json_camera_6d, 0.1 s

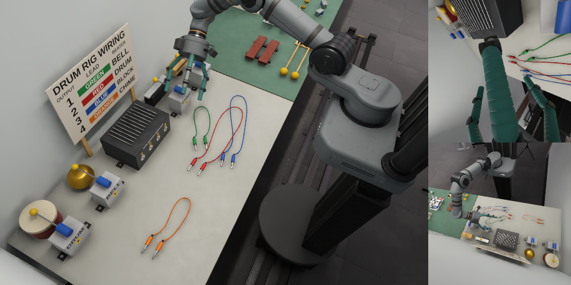R -111 -168 1079, -24 97 6, -11 -9 99, 128. Base. Camera 980, 7 -57 -82
{"arm": {"position": [-0.111, -0.168, 1.079], "rotation": [-0.965, -0.232, -0.126, -0.109, -0.086, 0.990], "gripper": 0.128}, "base": [0.000, 0.000, 0.000]}

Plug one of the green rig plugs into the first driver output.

{"arm": {"position": [-0.076, -0.158, 1.105], "rotation": [-0.987, -0.071, -0.146, -0.138, -0.115, 0.984], "gripper": 0.128}, "base": [0.000, 0.000, 0.000]}
